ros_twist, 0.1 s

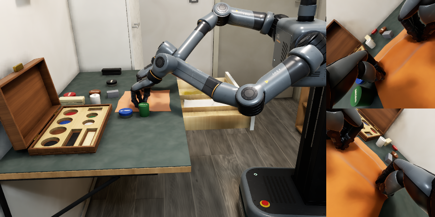R 737 -7 816, 5 0 -100, 97 23 5, 0, tips 16 39 122, 23 47 124, 6 45 123, -13 47 121. L 727 156 817, 5 0 -100, -99 12 -5, 0, tips 15 -42 124, 24 -48 124, 6 -48 124, -13 -47 121. Base. Camera 506 1247 1296, 11 -90 -41, -99 -10 -4

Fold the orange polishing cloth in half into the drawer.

right_twist: {linear: {x: -0.009, y: 0.003, z: 0.023}, angular: {x: 0.01, y: 0.10, z: -0.04}}
right_gripper: {position: 0.000}
right_thumb: {thumb_x: -0.015, thumb_y: -0.170, thumb_z: 0.040}
right_index: {index_x: 0.015, index_y: 0.176, index_z: 0.035}
right_middle: {middle_x: 0.000, middle_y: 0.147, middle_z: 0.021}
right_ring: {ring_x: -0.010, ring_y: 0.108, ring_z: 0.005}
left_twist: {linear: {x: 0.000, y: 0.002, z: 0.015}, angular: {x: -0.01, y: 0.03, z: 0.00}}
left_gripper: {position: 0.000}
left_thumb: {thumb_x: -0.014, thumb_y: 0.213, thumb_z: 0.049}
left_index: {index_x: 0.015, index_y: -0.163, index_z: 0.031}
left_middle: {middle_x: 0.000, middle_y: -0.147, middle_z: 0.021}
left_ring: {ring_x: -0.010, ring_y: -0.102, ring_z: 0.005}
cmd_vel: {linear: {x: 0.000, y: 0.000}, angular: {z: 0.00}}
